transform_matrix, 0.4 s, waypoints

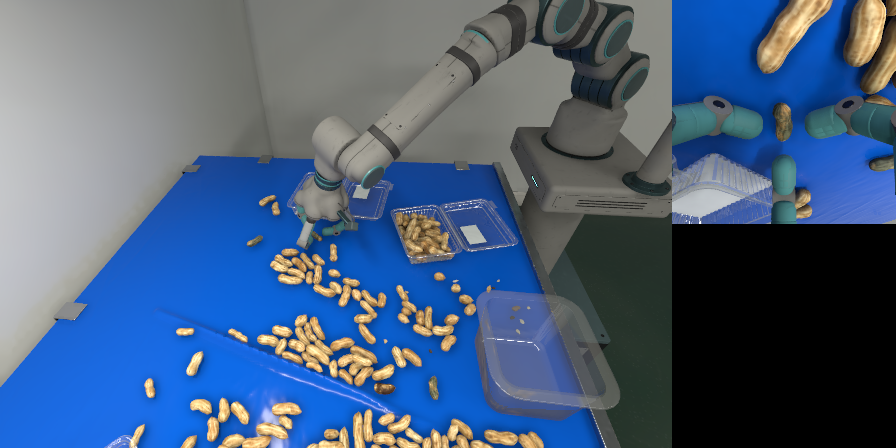R 711 323 807, 28 -8 -96, 93 29 24, 39, tips 0 -30 160, 25 15 161, -26 15 161. Camera 541 916 1384, 14 -73 -67, -99 -14 -5
matrix: -0.255 0.926 0.277 0.711 0.954 0.287 -0.081 0.323 -0.155 0.244 -0.957 0.807; gripper: 0.039; thumb: 0.000 -0.030 0.160; index: 0.025 0.015 0.161; middle: -0.026 0.015 0.161

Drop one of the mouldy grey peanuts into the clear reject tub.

matrix: -0.255 0.926 0.279 0.711 0.954 0.287 -0.081 0.323 -0.155 0.246 -0.957 0.805; gripper: 0.030; thumb: 0.000 -0.026 0.161; index: 0.021 0.012 0.161; middle: -0.022 0.013 0.161
